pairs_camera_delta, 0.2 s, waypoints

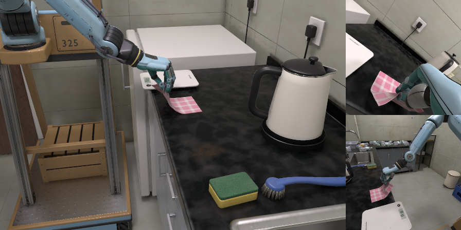R -23 -96 1057, 30 81 51, 94 -35 1, 0, tips 14 41 125, 23 49 125, 4 50 126, -12 47 122, -28 49 109. Camera 1313, 0 -87 -49

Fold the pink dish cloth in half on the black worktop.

position x=+60 y=-5 z=+8 rotation rx=-6.1 ry=-14.6 rz=+23.7 thumb thumb_x=+3 thumb_y=+19 thumb_z=-7 index index_x=-2 index_y=-11 index_z=-4 middle middle_x=+1 middle_y=-5 middle_z=-2 little little_x=+0 little_y=+1 little_z=+0
